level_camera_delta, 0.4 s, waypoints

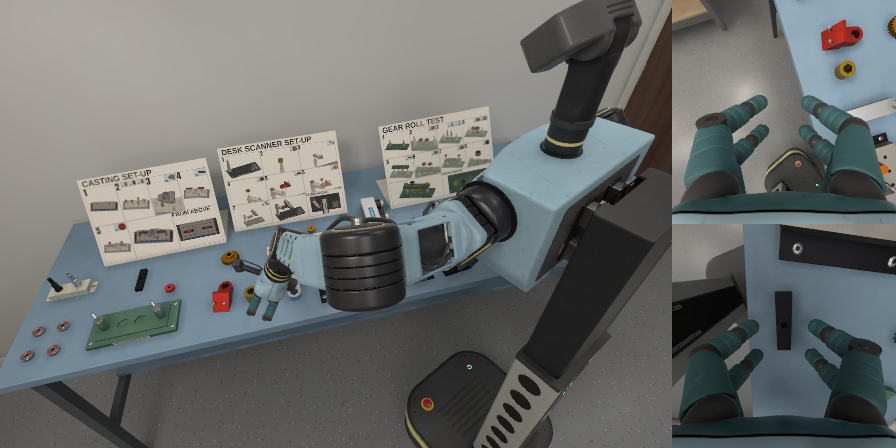R 297 831 737, 0 100 0, -31 0 95, 49, tips 19 -33 130, 19 33 131, -19 32 131, -19 -32 131. L -234 689 500, -47 88 5, 11 0 99, 34, tips 19 25 131, 19 -25 131, -19 -25 131, -19 25 131. Base. Camera 1740, -6 67 74, 100 9 0

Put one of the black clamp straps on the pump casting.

R499529499500500500491t500506500i500494500m500494500r500506500 L500500500500500500501t500500500i500500500m500500500r500499500 B500500500
